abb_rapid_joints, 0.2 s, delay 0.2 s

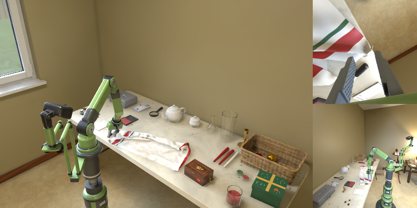R joints -62 49 120 48 27 62, 91 331 53, -30 11 -95, -83 -53 21, 38. Camera 363 -1301 1153, 3 89 -45, 100 -4 0
MoveAbsJ [-62.1,49.1,119.8,47.5,26.7,61.9], vmax, fine, tool0;
g_MoveTo 38.2;

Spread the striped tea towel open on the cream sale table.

MoveAbsJ [-61.2,44.4,109.6,19.9,37.6,69.3], vmax, fine, tool0;
g_MoveTo 60.3;
